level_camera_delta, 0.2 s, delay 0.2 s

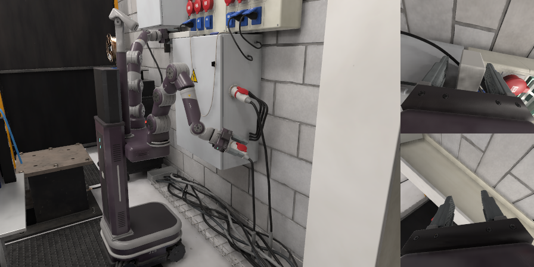R 182 434 1233, 91 42 -6, 35 -64 68, 56. L -174 -87 2181, 86 2 51, 2 -100 1, 75. Camera 1271, -1 28 96, 100 2 0

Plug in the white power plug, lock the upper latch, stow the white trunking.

R500500500 L513498506501500499500
